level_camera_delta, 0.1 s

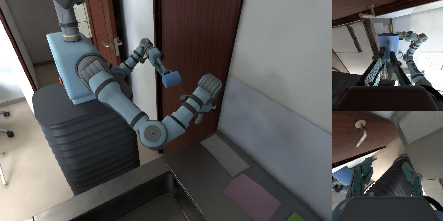R 135 564 704, -3 87 49, -4 49 -87, 78. L -7 532 1005, 46 29 -84, 1 -95 -32, 10. Camera 745, 0 62 78, 100 0 0

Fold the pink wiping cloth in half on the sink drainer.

R530524446484502493500 L494513511518510471490
